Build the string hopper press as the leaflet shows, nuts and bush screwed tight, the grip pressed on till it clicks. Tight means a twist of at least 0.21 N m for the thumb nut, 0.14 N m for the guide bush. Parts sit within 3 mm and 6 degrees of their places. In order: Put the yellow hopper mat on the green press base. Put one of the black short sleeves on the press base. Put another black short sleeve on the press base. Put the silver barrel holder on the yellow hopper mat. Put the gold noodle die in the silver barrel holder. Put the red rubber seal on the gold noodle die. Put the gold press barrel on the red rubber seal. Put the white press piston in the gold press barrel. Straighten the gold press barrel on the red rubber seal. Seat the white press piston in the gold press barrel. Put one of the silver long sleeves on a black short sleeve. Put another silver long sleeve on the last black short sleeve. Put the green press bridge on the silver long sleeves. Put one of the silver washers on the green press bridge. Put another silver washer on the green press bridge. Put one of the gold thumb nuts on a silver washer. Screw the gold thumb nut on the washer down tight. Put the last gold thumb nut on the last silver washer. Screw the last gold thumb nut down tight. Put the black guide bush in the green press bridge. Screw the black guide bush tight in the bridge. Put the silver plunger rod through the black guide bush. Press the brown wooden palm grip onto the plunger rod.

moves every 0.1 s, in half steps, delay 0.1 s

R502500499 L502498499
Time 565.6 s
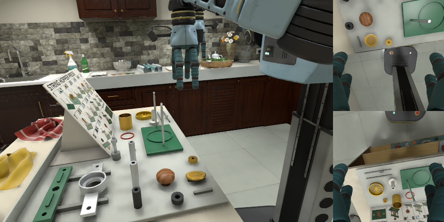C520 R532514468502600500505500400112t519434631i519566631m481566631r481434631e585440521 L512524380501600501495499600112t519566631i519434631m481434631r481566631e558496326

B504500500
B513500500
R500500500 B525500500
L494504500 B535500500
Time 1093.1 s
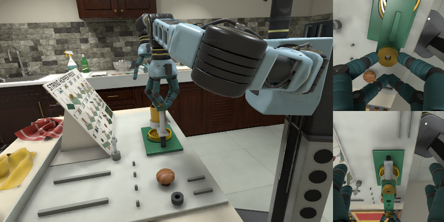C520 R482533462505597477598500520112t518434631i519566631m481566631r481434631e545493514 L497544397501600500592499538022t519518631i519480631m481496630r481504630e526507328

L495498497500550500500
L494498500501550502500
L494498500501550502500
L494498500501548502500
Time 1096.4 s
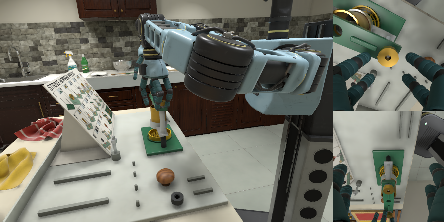C520 R482533462505597477598500520112t518434631i519566631m481566631r481434631e545494513 L491544398500600499560499420048t519532631i519468631m481470631r481530631e523510331

L505494496500476500500i500501500
L509492495500454500500
L512492492500430500500
L516494491500412500500e509488489
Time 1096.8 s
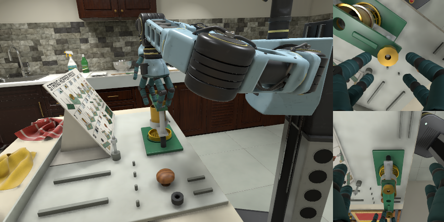C520 R482533462505597477598500520112t518434631i519566631m481566631r481434631e545494513 L492544398500600499573499432047t519532631i519468631m481469631r481531631e523510331

L517496493500404500500
L517498495500402500500
L520500498500402500500
L519500501500400500500
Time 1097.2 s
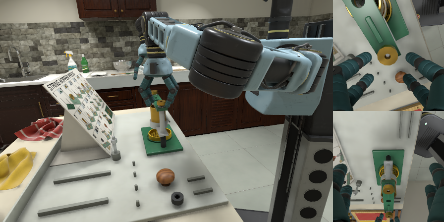C520 R482533462505597477598500520112t518434631i519566631m481566631r481434631e545494513 L494543396501600499599499487047t519532631i519468631m481469631r481531631e525508329

L519500503500400500500
L518498505500400500500
L519498507500402500500e502488499
L517498510500402500500
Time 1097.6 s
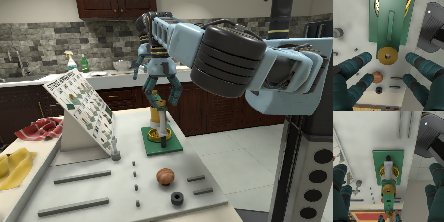C520 R482533462505597477598500520112t518434631i519566631m481566631r481434631e545493513 L497543397501600500590499544047t519532631i519468631m481469631r481531631e526507328

L516498512500402500500
L514498513500400500500
L511498516500400500500
L509498516500402500500
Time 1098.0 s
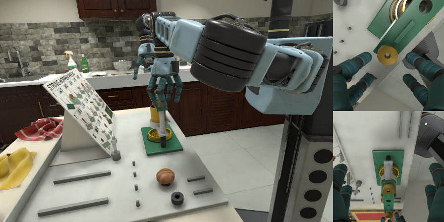C520 R482533462505597477598500520112t518434631i519566631m481566631r481434631e545493514 L499543399501600500550499586047t519532631i519468631m481469631r481531631e525505329

L507498517500402500500e497486511
L507498517500402500500
L505498517500400500500
L500498516500400500500
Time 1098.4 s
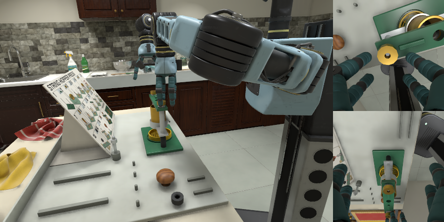C520 R482533462505597477598500520112t518434631i519566631m481566631r481434631e545494514 L500543401501600501503499600047t519532631i519468631m481469631r481531631e525504330

L497498518500400500500
L494500516500402500500
L492500515501402502500
L489498511501402502500e497484513
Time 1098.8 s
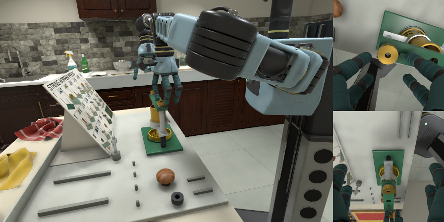C520 R482533462505597477598500520112t518434631i519566631m481566631r481434631e545494513 L499543403501600501447500585047t519532631i519468631m481469631r481531631e524502333

L488496510501400502500
L488498508500400500500
L487498506500400500500
L487500504500402500500
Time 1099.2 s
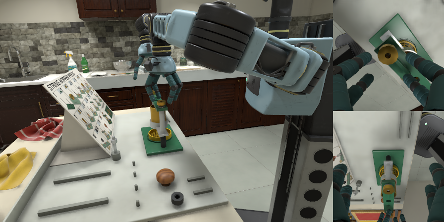C520 R482533462505597477598500520112t518434631i519566631m481566631r481434631e545494513 L497543405500600501409499541047t519532631i519468631m481469631r481531631e524499335

L486500502500402500500
L485500500500402500500
L487500497500402500500e501486504
L486500496501402502500
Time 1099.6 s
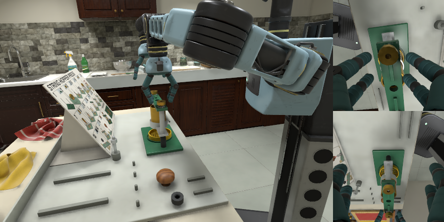C520 R482533462505597477598500520112t518434631i519566631m481566631r481434631e545493514 L494543406499600501403500478047t519532631i519468631m481469631r481531631e523498336

L488500493501400502500
L489500491500400500500
L489498489500400500500
L490500488500402500500
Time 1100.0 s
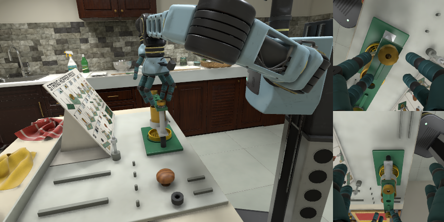C520 R482533462505597477598500520112t518434631i519566631m481566631r481434631e545493514 L492543405499600500426499433047t519532631i519468631m481469631r481531631e524496336

L494502485500402500500
L498502484500406500500
L500502485500416500500e509490493
L501502487500432500500
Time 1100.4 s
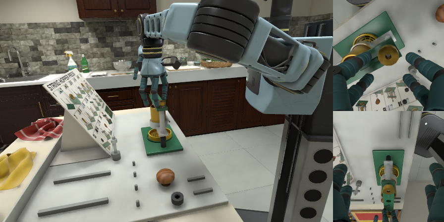C520 R482533462505597477598500520112t518434631i519566631m481566631r481434631e545493514 L491544403499600500474499404047t519532631i519468631m481469631r481531631e525496334

L504502491500448500500
L505502495500466500500
hold
hold
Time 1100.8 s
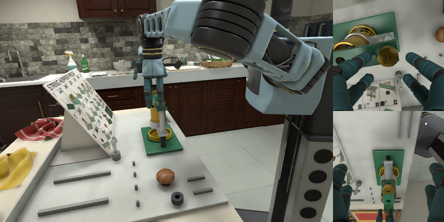C520 R482533462505597477598500520112t518434631i519566631m481566631r481434631e545493514 L491544401499600499503499400047t519532631i519468631m481469631r481531631e526494333

hold
hold
L502498499t500489500i500511500m500505500r500495500
L500498500
Lt500494500i500506500m500505500r500494500
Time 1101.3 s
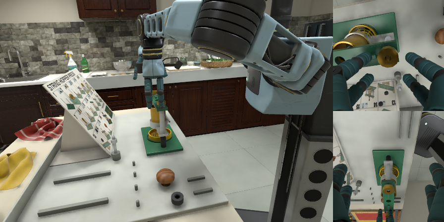C520 R482533462505597477598500520112t518434631i519566631m481566631r481434631e545493514 L491544401499600499504499400043t519530632i519470631m481470631r481530631e526494333

Lt500497500i500504500m500505500r500494500
Lm500505500r500495500
Lt500497499i500504499m500503499r500497499
Lt500494498i500509497m500506498r500493498
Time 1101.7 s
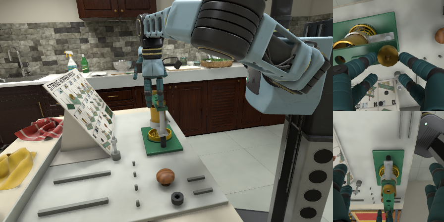C520 R482533462505597477598500520112t518434631i519566631m481566631r481434631e545493514 L490544401499600499504499400028t519522632i519478632m481476631r481523631e526494333

Lt500491497i500514495m500511496r500489496
Li500512496m500509497r500491497
Lt500492498i500513496m500507498r500493498
Li500514496
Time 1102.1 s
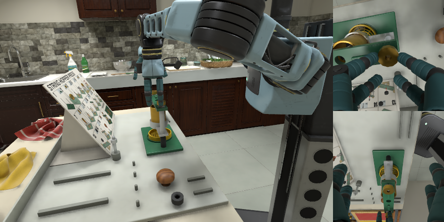C520 R482533462505597477598500520112t518434631i519566631m481566631r481434631e545493514 L490544401499600499504499400024t519519631i519479631m481486628r481513628e526494333

Lt500492498
Lm500502500r500498500
hold
Lt500491497i500515495r500499499
Lm500501500r500499499
Li500516495r500499499
Lm500502500
Lm500502499r500499500
Lt500490497i500517494
